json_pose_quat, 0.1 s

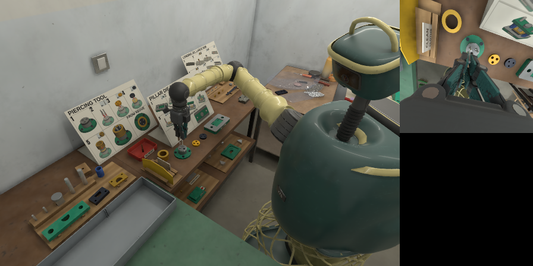R 501 -428 151, 0 0 -100, -74 -67 0, 5. Base. Camera 605 436 866, -17 -76 -63, -98 22 0
{"arm": {"position": [0.501, -0.428, 0.151], "rotation": [0.001, -0.914, 0.406, -0.002], "gripper": 0.005}, "base": [0.000, 0.000, 0.000]}

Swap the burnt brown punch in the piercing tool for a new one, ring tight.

{"arm": {"position": [0.480, -0.429, 0.139], "rotation": [0.000, -0.914, 0.406, 0.002], "gripper": 0.000}}
